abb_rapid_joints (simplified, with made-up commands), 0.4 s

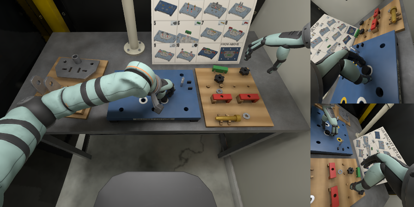R joints 42 90 -21 113 118 -72 15, 481 -316 194, 0 0 -100, 76 65 -1, 60, tips 13 3 104, 18 76 105, 3 76 105. L joints 60 30 -55 114 66 -92 65, 444 -34 56, 0 0 -100, -71 71 0, 37, tips 12 -15 104, 20 -64 105, 5 -64 105. Torso joints 205. Base. Head 0 50. Camera 157 -1 509, 50 0 -87, 0 -100 0
T_ROB_R: MoveAbsJ [41.5,89.7,-20.8,113.1,118.0,-71.6,14.6], v10, fine, tool0;
T_ROB_R: g_MoveTo 60.2;
T_ROB_R: Set_thumb [12.6,3.0,104.2];
T_ROB_R: Set_index [17.5,75.6,105.1];
T_ROB_R: Set_middle [3.4,76.1,105.2];
T_ROB_L: MoveAbsJ [60.3,29.8,-54.9,114.2,66.0,-92.3,65.3], v10, fine, tool0;
T_ROB_L: g_MoveTo 36.6;
T_ROB_L: Set_thumb [12.3,-14.6,104.3];
T_ROB_L: Set_index [20.2,-63.8,105.3];
T_ROB_L: Set_middle [4.8,-63.9,105.1];
Set_torso [205.0];
Set_base [0.0,0.0,0.0];
Set_head [0.1,49.9];

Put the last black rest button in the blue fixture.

T_ROB_R: MoveAbsJ [41.6,89.7,-20.8,113.2,118.0,-71.6,14.6], v10, fine, tool0;
T_ROB_R: g_MoveTo 60.1;
T_ROB_R: Set_thumb [12.8,3.1,104.1];
T_ROB_R: Set_index [17.5,76.0,105.0];
T_ROB_R: Set_middle [3.0,76.0,105.2];
T_ROB_L: MoveAbsJ [63.0,33.0,-52.5,117.6,72.0,-95.5,67.5], v100, fine, tool0;
T_ROB_L: g_MoveTo 36.9;
T_ROB_L: Set_thumb [12.5,-14.4,104.4];
T_ROB_L: Set_index [20.2,-63.9,105.3];
T_ROB_L: Set_middle [4.8,-64.0,105.1];
Set_base [0.0,0.1,0.0];
